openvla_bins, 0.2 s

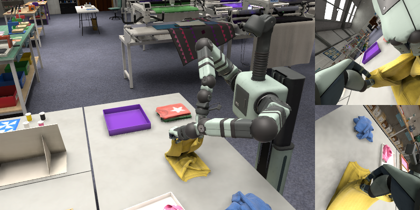R 212 154 1340, -7 73 68, -13 67 -73, 0, tips 13 33 103, 14 46 104, 6 37 53, -8 36 47. L 90 174 1302, -7 73 68, 58 58 -57, 0, tips 12 -33 104, 14 -46 105, 6 -37 53, -8 -36 47. Base. Camera 893, -3 -90 -44

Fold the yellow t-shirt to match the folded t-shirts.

133 141 123 131 128 128 0 128 128 128 128 128 128 128 128 128 128 128 128 132 142 122 131 127 129 1 128 128 128 128 128 128 128 128 128 128 128 128 128 128 128
